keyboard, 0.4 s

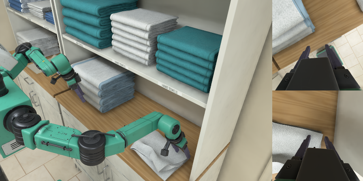R 213 762 648, 37 91 20, 70 -13 -71, 50. L -285 648 929, 29 95 13, 33 2 -95, 54. Camera 810, 0 55 84, 100 0 0

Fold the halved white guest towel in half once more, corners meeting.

R> a8 r26 s3 j1
